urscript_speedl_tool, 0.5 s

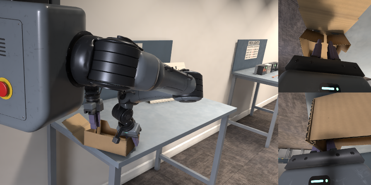R 25 565 1073, 29 85 44, -91 11 39, 17. L -166 523 1132, 13 99 -6, 40 0 92, 23. Base. Camera 1449, 2 29 96, 100 -9 0

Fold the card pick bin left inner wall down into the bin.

speedl(in_tool([-0.002, 0.000, -0.002, -0.01, -0.01, 0.02]), a=5) # right
rq_move(255) # right
speedl(in_tool([0.000, 0.000, 0.000, 0.00, 0.00, 0.00]), a=5) # left
rq_move(194) # left
set_base([0.000, 0.000, 0.000])
